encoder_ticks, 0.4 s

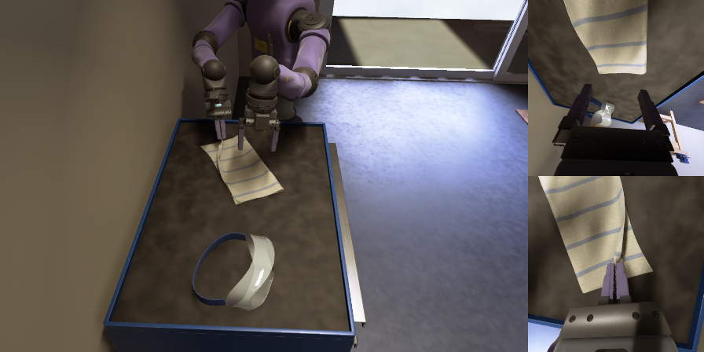R joints 77 -9 -74 61 -119 62 8, 433 181 999, 30 50 -81, 86 -52 0, 2. L joints 73 35 -12 59 26 -113 41, 462 365 1082, 23 11 -97, -79 60 -12, 68. Torso joints 406. Camera 956 910 1640, -51 -54 -67, -73 68 1
2921,1950,1209,2746,696,2753,2136,2,2883,2448,1906,2720,2341,765,2517,68,406

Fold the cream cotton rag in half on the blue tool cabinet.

2914,1946,1201,2754,685,2749,2152,2,2883,2448,1906,2720,2341,765,2517,68,406
